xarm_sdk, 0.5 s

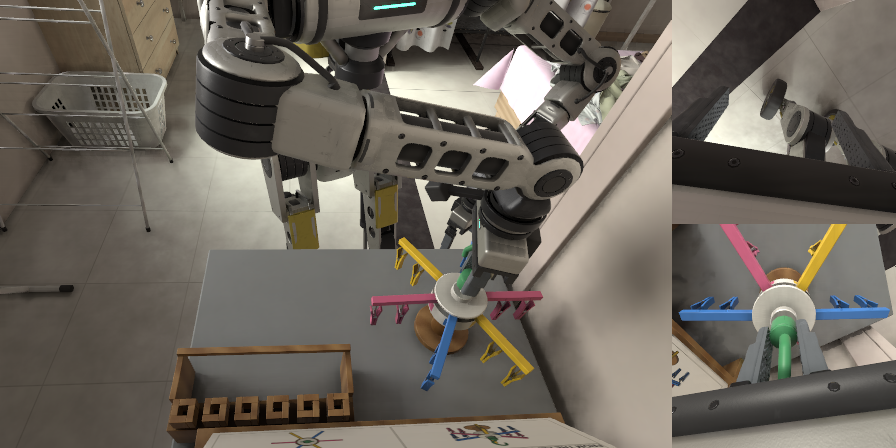R 459 -36 959, 0 0 -100, -78 62 0, 26. L 219 250 642, 0 0 -100, 26 -97 0, 110. Base. Camera 642 -372 1405, -57 34 -74, 43 90 7
right.set_servo_cartesian([459.0, -36.0, 958.7, 179.7, 0.1, -128.6])
right.set_gripper_position(203)
left.set_servo_cartesian([218.5, 250.5, 641.9, 179.9, 0.0, 15.0])
left.set_gripper_position(850)
base.move(0.0, 0.0, 0.0)

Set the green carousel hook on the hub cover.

right.set_servo_cartesian([458.6, -35.4, 952.1, 179.7, 0.0, -128.6])
right.set_gripper_position(0)
base.move(0.0, -0.1, 0.0)
